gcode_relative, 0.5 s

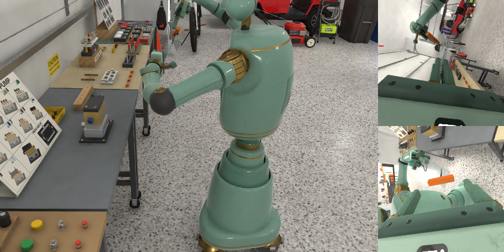R 477 -195 1227, -9 76 -65, 58 -49 -65, 101. L 444 59 1119, 15 -98 12, 2 -12 -99, 5. Base. Camera -174 1410 1567, 29 -82 -49, -93 -35 4

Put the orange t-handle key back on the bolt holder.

T2 G91 G1 X0.0 Y0.0 Z0.0 A0.0 B0.0 C0.0 S0.0
M100 (base) 6.7 2.3 2.0
